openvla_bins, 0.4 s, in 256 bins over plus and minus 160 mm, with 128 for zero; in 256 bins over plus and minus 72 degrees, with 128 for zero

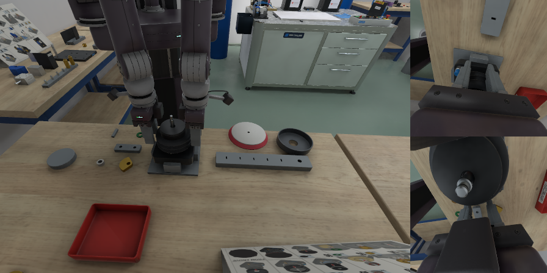R -167 -4 592, -2 73 68, -4 68 -73, 36. L -27 2 591, -2 73 68, -4 68 -73, 36. Base. Camera 499, 2 -73 -68

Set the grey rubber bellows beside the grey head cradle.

131 129 128 128 128 128 97 125 128 126 128 128 128 98 128 128 128
